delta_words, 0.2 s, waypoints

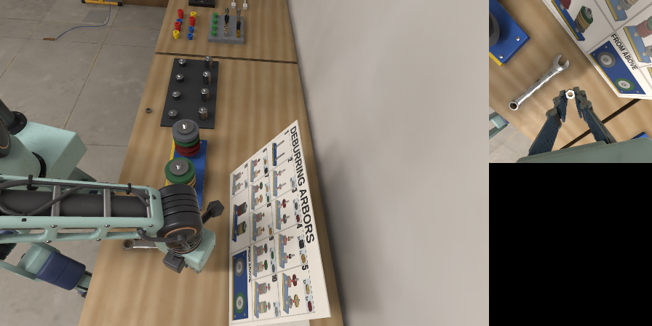R -63 671 167, 1 100 0, 91 -1 -42, 18. Base. Camera 758, 7 83 56, 100 -9 0

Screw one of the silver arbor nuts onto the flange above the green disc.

R left 5 up 24 away 20 ccw 18 close 9
